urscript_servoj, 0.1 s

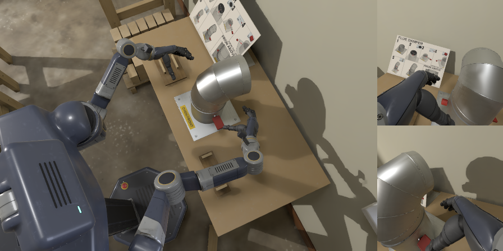R joints -45 55 65 56 11 -72 -18, 589 138 962, -26 73 -63, 94 35 2, 96, tips 15 -12 123, 21 106 124, 4 106 125, -13 106 122, -28 103 103. L joints 93 35 -52 96 73 -73 16, 469 413 1023, 37 -66 -65, -88 -47 -3, 96, tips 15 12 123, 21 -105 124, 4 -106 125, -13 -107 122, -28 -103 103. Torso joints 632. Base. Camera 292 -112 1967, 10 28 -95, 92 -40 -2
servoj([-0.7821, 0.9638, 1.1323, 0.9834, 0.2002, -1.2512, -0.3164]) # right
rq_move(0) # right
set_thumb([0.015, -0.012, 0.123]) # right
set_index([0.021, 0.106, 0.124]) # right
set_middle([0.004, 0.106, 0.125]) # right
set_ring([-0.013, 0.106, 0.122]) # right
set_little([-0.028, 0.103, 0.103]) # right
servoj([1.6168, 0.6084, -0.9063, 1.6721, 1.2672, -1.2684, 0.2851]) # left
rq_move(0) # left
set_thumb([0.015, 0.012, 0.123]) # left
set_index([0.021, -0.105, 0.124]) # left
set_middle([0.004, -0.106, 0.125]) # left
set_ring([-0.013, -0.107, 0.122]) # left
set_little([-0.028, -0.103, 0.103]) # left
set_torso([0.632])
set_base([0.000, 0.000, 0.0000])

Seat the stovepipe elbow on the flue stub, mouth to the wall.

servoj([-0.7778, 0.9640, 1.1313, 0.9831, 0.2003, -1.2550, -0.3178]) # right
rq_move(2) # right
set_ring([-0.013, 0.107, 0.122]) # right
set_little([-0.028, 0.104, 0.103]) # right
servoj([1.6175, 0.6358, -0.8862, 1.6649, 1.2918, -1.2896, 0.2893]) # left
set_thumb([0.016, 0.012, 0.123]) # left
set_index([0.021, -0.105, 0.125]) # left
set_ring([-0.013, -0.106, 0.122]) # left
set_little([-0.028, -0.105, 0.102]) # left
set_base([0.000, 0.000, 0.0001])
